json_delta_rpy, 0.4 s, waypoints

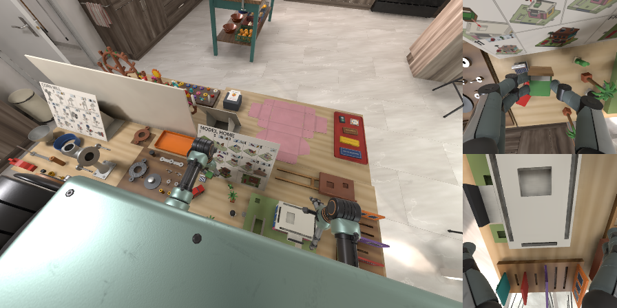R 327 -283 118, 0 0 -100, 100 0 0, 126, tips 0 -102 126, 12 101 129, -12 101 130. L 414 227 121, 0 0 -100, -21 -98 0, 30, tips 0 24 145, 12 -23 146, -12 -23 147. Base. Camera 117 19 888, 49 15 -86, 30 -96 0

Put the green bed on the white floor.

{"right": {"position": {"x": -0.4, "y": 0.1, "z": 0.1}, "index": {"index_x": 0.0, "index_y": 0.7, "index_z": -0.5}, "middle": {"middle_x": 0.0, "middle_y": 1.6, "middle_z": -1.5}}, "left": {"position": {"x": 53.3, "y": -12.9, "z": 19.0}, "rotation": {"roll": -0.3, "pitch": -0.2, "yaw": 11.9}, "grip": 0.12, "thumb": {"thumb_x": 0.0, "thumb_y": -19.5, "thumb_z": -6.9}, "index": {"index_x": 0.0, "index_y": 15.8, "index_z": -5.0}, "middle": {"middle_x": 0.0, "middle_y": 17.5, "middle_z": -5.3}}, "base": {"forward": -0.1, "left": 0.0, "turn_left": 0.0}}
